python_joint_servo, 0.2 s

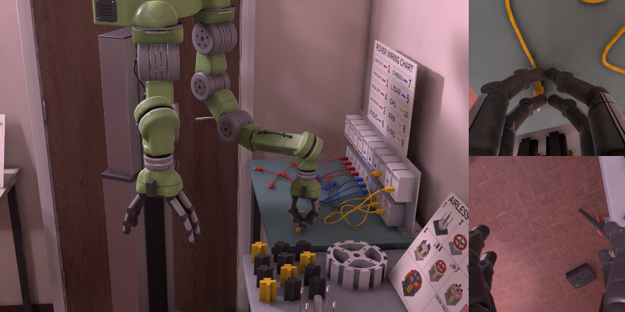R joints 63 5 88 23 111 158 44, 297 -618 297, 0 0 -100, 100 7 0, 126, tips 18 -74 147, 18 74 147, -18 74 147, -18 -74 147. L joints -23 -7 40 65 42 -121 -110, 456 34 33, 0 -1 -100, 99 10 0, 0, tips 19 6 147, 18 -9 147, -18 -7 147, -18 9 146. Torso joints 821. Base. Camera 847 -1629 918, -33 87 -37, 93 36 1
right.servo_j([1.096, 0.095, 1.533, 0.405, 1.934, 2.766, 0.767])
right.gripper.move(0.126)
right.move_thumb(0.018, -0.074, 0.147)
right.move_index(0.018, 0.074, 0.147)
right.move_middle(-0.018, 0.074, 0.147)
right.move_ring(-0.018, -0.074, 0.147)
left.servo_j([-0.404, -0.123, 0.692, 1.141, 0.732, -2.113, -1.911])
left.gripper.move(0.000)
left.move_thumb(0.019, 0.006, 0.147)
left.move_index(0.018, -0.009, 0.147)
left.move_middle(-0.018, -0.007, 0.147)
left.move_ring(-0.018, 0.009, 0.146)
torso.move(0.821)
base.move(0.000, 0.000, 0.000)

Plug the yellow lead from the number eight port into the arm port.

left.move_thumb(0.019, 0.005, 0.146)
left.move_index(0.018, -0.004, 0.146)
left.move_middle(-0.018, -0.004, 0.147)
left.move_ring(-0.018, 0.005, 0.147)
